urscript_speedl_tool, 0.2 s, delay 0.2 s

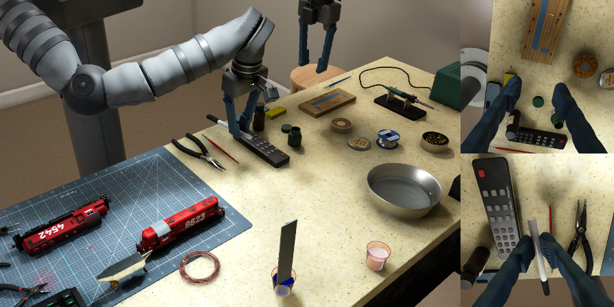R 23 572 896, -7 99 12, -73 3 -68, 8. L 218 492 1091, 0 100 0, 66 0 -75, 43. Camera 648, 0 58 81, 100 0 0

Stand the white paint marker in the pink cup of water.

speedl(in_tool([0.168, 0.026, -0.163, 0.17, 0.61, -0.20]), a=5) # right
rq_move(242) # right
speedl(in_tool([0.000, 0.000, 0.000, 0.00, 0.00, 0.00]), a=5) # left
rq_move(168) # left
